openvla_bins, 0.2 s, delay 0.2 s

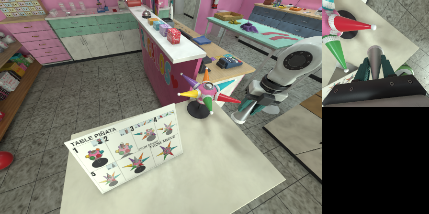R 359 10 448, 0 62 79, 91 33 -26, 35. Base. Head -20 52. Camera 1401, 0 -62 -79

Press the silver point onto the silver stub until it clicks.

114 94 135 128 128 128 1 128 128 128 128 128
